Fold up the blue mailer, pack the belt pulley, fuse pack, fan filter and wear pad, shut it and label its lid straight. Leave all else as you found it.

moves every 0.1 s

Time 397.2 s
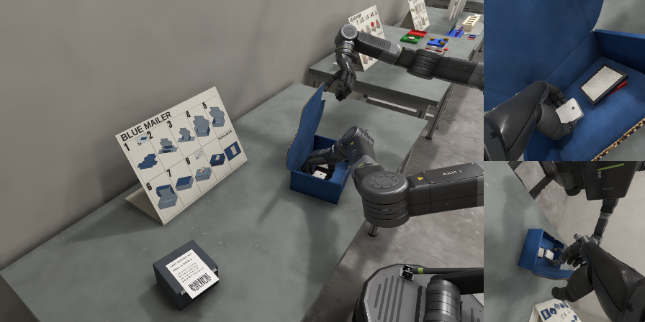C537 R584636536441575469550503414060t515509625i521584625m504584625r488585622l472587610e668614550 L566686476501600501579500438039t515481624i521428626m504427625r487428621l472431609e576625382

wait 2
Lt500490498i500506499m500503499r500501500
L500499499t500501500i500501500m500501500r500501500
Li500499500m500499500r500499500l500499500
Lt500501500i500498500m500498500r500498500l500498500
Lt500501500i500497500m500497500r500497500l500497500
Lt500502500i500497500m500497500r500496500l500496500
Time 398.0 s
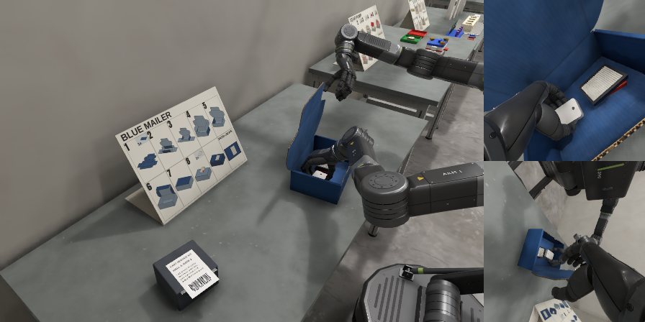C537 R584636536441575469550503414060t515509625i521584625m504584625r488585622l472587610e668614550 L566686476501600501579500438044t515484624i521425626m504425625r487425622l472429609e576625382

Lt500507500i500491500m500492500r500491500l500487500
Lt500507500i500491500m500491500r500490500l501488500
Ll501491500
Lt500502500l501496500
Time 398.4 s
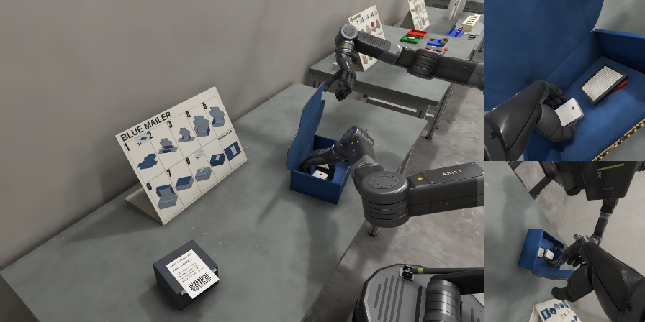C537 R584636536441575469550503414060t515509625i521584625m504584625r488585622l472587610e668614550 L566686476501600501579500438060t515491624i521416626m504416625r487415622l473416609e576625382

Ll500497500
Ll499497500
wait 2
L501495499
L501488499
L502478499
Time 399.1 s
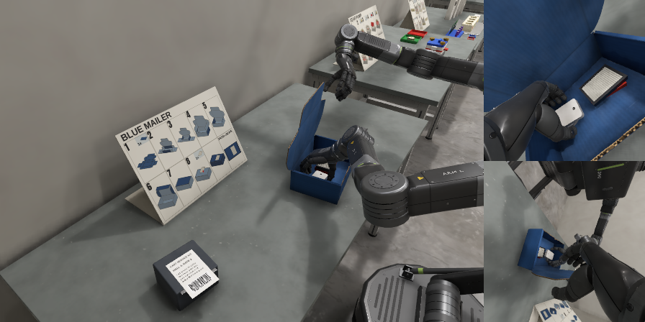C537 R584636536441575469550503414060t515509625i521584625m504584625r488585622l472587610e668614550 L566684476501600501578500438061t515491624i521416626m504416625r487415622l472413609e576624382

L502470498
L503465496500502500500
L503464491500508500500
L504465485499513500500e497477479
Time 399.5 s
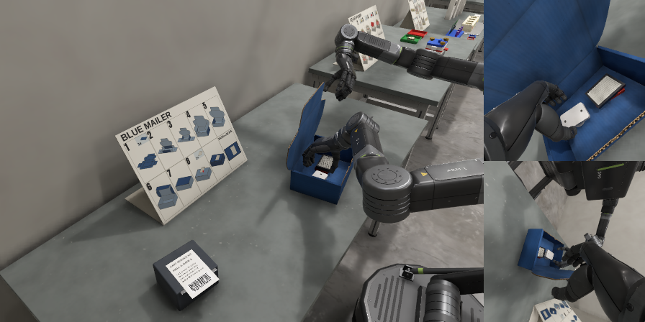C537 R584636536441575469550503414060t515509625i521584625m504584625r488585622l472587610e668614550 L567672474501600501576500435061t515491624i521416626m504416625r487415622l472413609e574618379

L504467479500516500500e498477471
L503472476500517501500
L501478477501517503500
L499481480501517505500
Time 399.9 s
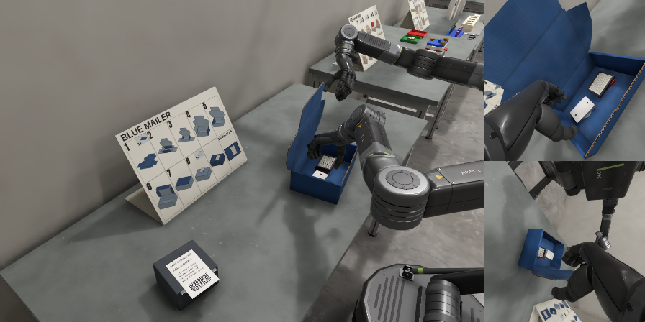C537 R584636536441575469550503414060t515509625i521584625m504584625r488585622l472587610e668614550 L568661467500600501561501421061t515491624i521416626m504416625r487415622l472413609e574611367

L498484481502517506500
L497485482502517506500
L496486482503517506500
L496487482503516506500
